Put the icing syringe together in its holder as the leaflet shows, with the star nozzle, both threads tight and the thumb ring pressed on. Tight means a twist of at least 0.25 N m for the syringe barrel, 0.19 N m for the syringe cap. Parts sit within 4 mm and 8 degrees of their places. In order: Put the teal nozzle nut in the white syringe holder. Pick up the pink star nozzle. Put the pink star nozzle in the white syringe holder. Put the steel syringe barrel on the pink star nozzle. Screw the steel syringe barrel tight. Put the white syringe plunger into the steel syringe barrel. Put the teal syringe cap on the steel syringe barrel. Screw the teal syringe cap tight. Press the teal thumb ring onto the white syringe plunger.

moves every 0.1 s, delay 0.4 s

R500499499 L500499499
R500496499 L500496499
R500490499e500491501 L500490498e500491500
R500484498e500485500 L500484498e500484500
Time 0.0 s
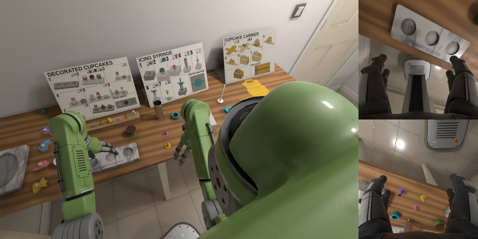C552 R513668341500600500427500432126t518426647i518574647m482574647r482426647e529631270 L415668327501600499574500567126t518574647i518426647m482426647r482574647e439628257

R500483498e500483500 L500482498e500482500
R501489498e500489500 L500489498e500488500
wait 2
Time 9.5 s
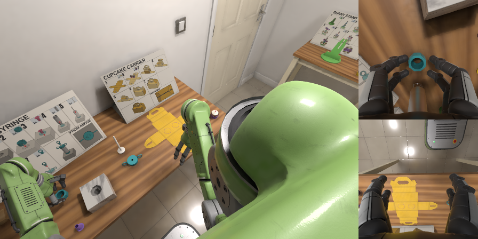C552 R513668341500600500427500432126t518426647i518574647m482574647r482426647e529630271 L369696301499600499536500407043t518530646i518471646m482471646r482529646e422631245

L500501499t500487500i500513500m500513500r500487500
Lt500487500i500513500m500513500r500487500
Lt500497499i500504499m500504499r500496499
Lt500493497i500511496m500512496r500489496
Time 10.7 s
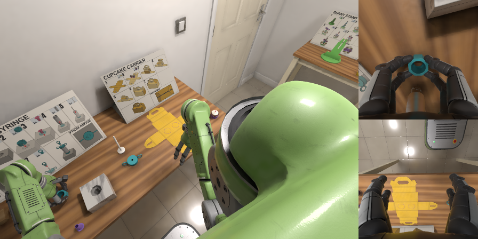C552 R513668341500600500427500432126t518426647i518574647m482574647r482426647e530630271 L369700301499600499538500407021t519518646i518481646m482481646r482519646e422631244

L508458501500507500500
L516460502500514500500
L528470502499525500500
L537481501499536500500
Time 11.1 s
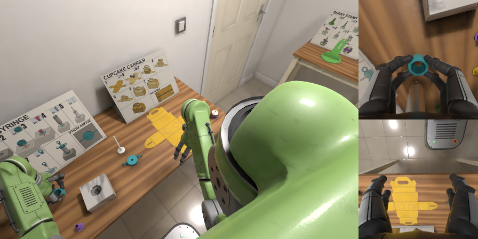C552 R513668341500600500427500432126t518426647i518574647m482574647r482426647e530630271 L369691301499600500538500407021t519518646i518481646m482481646r482519646e422632244

L543490500499542499500
L544495499499543499500
L544498500499542500500
L545501501499542500500e521510492
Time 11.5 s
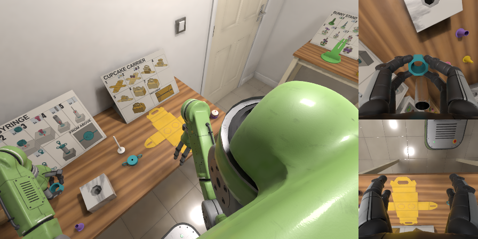C552 R513668341500600500427500432126t518426647i518574647m482574647r482426647e530630271 L378677302498600501512501401021t519518646i518481646m482481646r482519646e425632244

L543506502499538500500e519510493
L540511503499533499500e517508493
L529512502500524499500e512505493
L519510499500515499500e508504493
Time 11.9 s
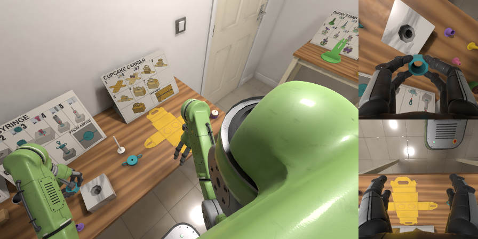C552 R513668341500600500427500432126t518426647i518574647m482574647r482426647e529630271 L393675302498600501460500408021t519518646i518481646m482481646r482519646e434636241

L509506498500507499500e504503496
Le501501499
L500500499
hold
